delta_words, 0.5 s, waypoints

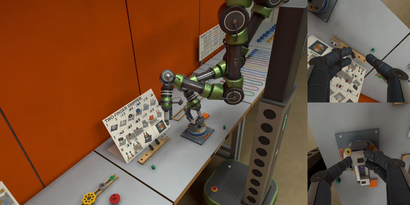R 156 938 1167, -1 100 0, -75 0 66, 20, tips 0 -20 145, 12 17 147, -12 18 146. L -3 802 1011, 0 100 0, -16 0 -99, 27, tips 0 23 146, 12 -21 147, -12 -22 146. Base. Camera 1883, -6 56 83, 99 10 0

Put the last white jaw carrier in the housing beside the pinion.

R down 12 cw 1 close 14t500508497i500492497m500493498 L right 0 tipleft 1 open 1t500500500i500501500m500500500 B500500500
